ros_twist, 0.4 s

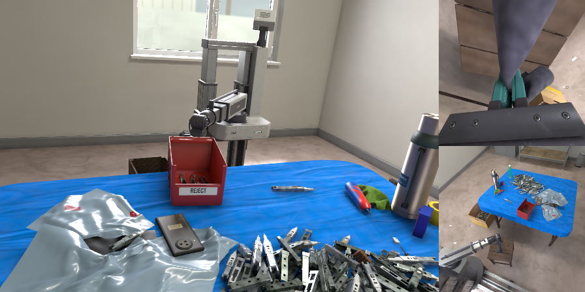R 424 -345 619, 0 0 -100, -63 77 0, 5. Base. Camera 1788 -817 1223, -86 37 -34, 36 93 9

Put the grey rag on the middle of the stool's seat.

twist: {linear: {x: 0.000, y: 0.000, z: -0.100}, angular: {x: 0.00, y: 0.00, z: 0.00}}
gripper: {position: 0.000}
cmd_vel: {linear: {x: 0.000, y: 0.000}, angular: {z: 0.000}}
